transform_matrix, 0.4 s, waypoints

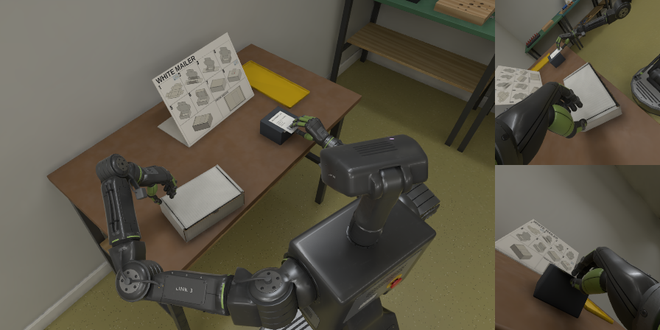R 616 -326 935, 87 24 -42, 41 11 91, 2, tips 15 40 125, 21 58 126, 4 58 126, -12 57 121, -27 56 109. L 525 263 1033, -5 -1 -100, -12 99 0, 24, tips 15 -27 124, 21 -66 126, 4 -66 125, -12 -67 122, -27 -69 109. Base. Camera -189 434 1984, 54 -36 -76, -56 -83 0
right matrix: -0.270 0.406 0.873 0.616 0.963 0.115 0.245 -0.326 -0.001 0.907 -0.422 0.935; gripper: 0.002; thumb: 0.015 0.040 0.125; index: 0.021 0.058 0.126; middle: 0.004 0.058 0.126; ring: -0.012 0.057 0.121; little: -0.027 0.056 0.109
left matrix: -0.991 -0.121 -0.052 0.525 -0.121 0.993 -0.009 0.263 0.053 -0.003 -0.999 1.033; gripper: 0.024; thumb: 0.015 -0.027 0.124; index: 0.021 -0.066 0.126; middle: 0.004 -0.066 0.125; ring: -0.012 -0.067 0.122; little: -0.027 -0.069 0.109
base: 0.000 0.000 0.000

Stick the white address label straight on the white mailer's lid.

right matrix: -0.270 0.409 0.872 0.586 0.963 0.115 0.245 -0.335 0.000 0.905 -0.425 0.975; gripper: 0.000; thumb: 0.018 0.061 0.115; index: 0.020 0.045 0.121; middle: 0.004 0.051 0.123; ring: -0.012 0.050 0.121; little: -0.027 0.052 0.109
left matrix: -0.991 -0.121 -0.053 0.525 -0.121 0.993 -0.009 0.263 0.053 -0.003 -0.999 1.033; thumb: 0.015 -0.027 0.125; middle: 0.004 -0.066 0.126
